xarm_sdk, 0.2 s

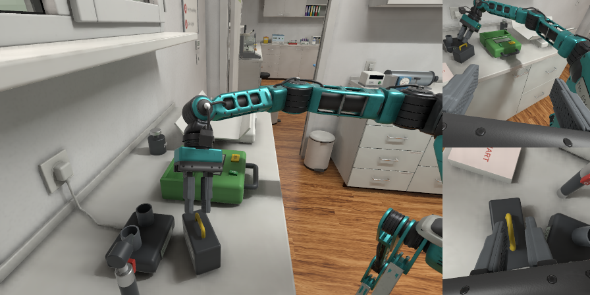R 621 -385 126, 36 48 -80, 93 -27 25, 26. L 268 93 384, 12 -95 -28, -99 -12 -2, 94. Camera 815 -53 468, -54 -70 -46, -80 61 1
right.set_servo_cartesian([621.2, -384.7, 126.3, 162.7, -33.1, 83.4])
right.set_gripper_position(237)
left.set_servo_cartesian([267.8, 93.2, 384.2, -175.5, -73.5, -87.4])
left.set_gripper_position(850)

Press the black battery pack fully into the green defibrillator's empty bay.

right.set_servo_cartesian([622.4, -379.5, 104.3, 162.3, -33.6, 83.5])
left.set_servo_cartesian([267.7, 93.2, 384.2, -175.4, -73.5, -87.4])
